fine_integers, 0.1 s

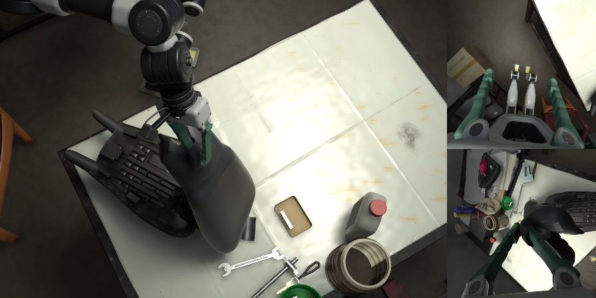R 447 -738 497, 33 -36 -87, -91 12 -39, 1. L 429 79 393, 0 0 -100, 0 -100 0, 124. Camera 585 -1036 1541, -9 30 -95, 96 28 0
44686,-73807,49706,-19103,23316,-7840,140,42853,7917,39313,31406,8,-5,12400

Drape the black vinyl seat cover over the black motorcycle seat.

39416,-73014,48527,-19325,23650,-7352,0,42857,7948,39283,31412,8,7,12400
